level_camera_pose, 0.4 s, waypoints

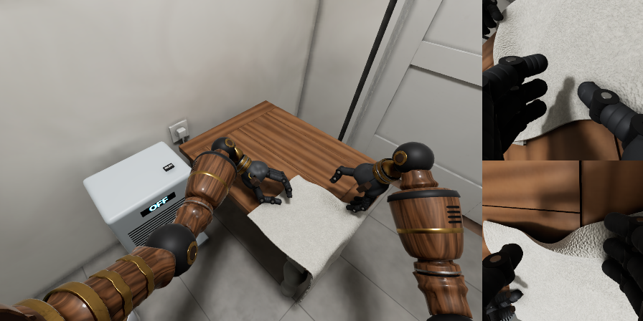R 316 593 448, -27 91 31, 62 41 -67, 70, tips 0 -45 145, 23 43 147, 0 43 146, -23 43 146. L 128 622 452, 77 53 -34, -63 69 -35, 26, tips 0 22 145, 23 -21 146, 0 -21 146, -23 -21 146. Head 3 46. Camera 1104, 0 72 70, 100 0 0
R579648362473591531562541433070t500500500i500500500m500500500r500500500 L532655363577553466437569465026t500500500i500500500m500500500r500500500 E500500

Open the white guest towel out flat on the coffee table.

R576653363470590532560544434070 L532656363577553466437569465031t500505501m500499500
